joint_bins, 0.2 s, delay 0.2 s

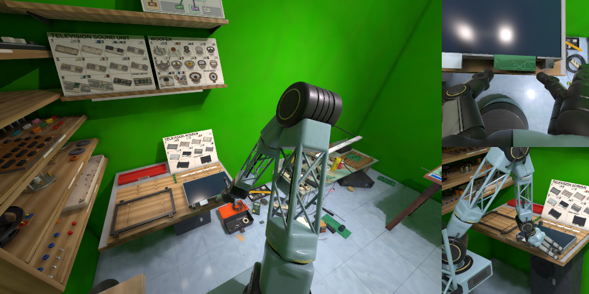R joints 46 31 32 142 17 -21 52, 582 -117 52, 53 -2 -85, -2 -100 1, 90, tips 0 -58 176, 30 122 159, 0 56 178, -30 125 157. Torso joints 505. Base. Camera 22 167 838, 77 -34 -54, -40 -91 0

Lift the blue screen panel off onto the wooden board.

126 129 127 126 129 129 127 153 128 128 128 128 128 128 128 128 128 128 128 128 128 128 128 128
